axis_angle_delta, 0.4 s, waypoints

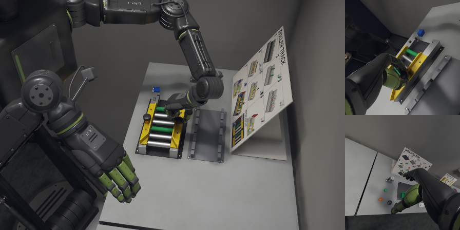R 488 -229 373, 0 0 -100, 100 0 0, 96, tips 15 -12 123, 21 106 124, 4 106 125, -13 107 122, -28 104 102. L 408 250 82, -1 -1 -100, 100 -6 -1, 20, tips 16 -29 124, 24 -63 126, 6 -64 125, -10 -43 56, -22 -42 51. Base. Camera 807 -580 991, -33 64 -70, 88 47 1

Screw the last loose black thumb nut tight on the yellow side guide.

right position: 0.0 0.0 0.0; rotation: 0.13 -0.99 0.09 0.1
left position: 0.0 0.0 0.0; rotation: 0.12 0.02 -0.99 3.7; gripper: 0.5; thumb: -0.1 -1.2 -0.3; index: -0.1 0.8 -0.2; middle: 0.0 0.5 -0.2; ring: 0.0 0.0 0.0; little: 0.0 0.0 0.0
base: 0.0 0.0 0.0
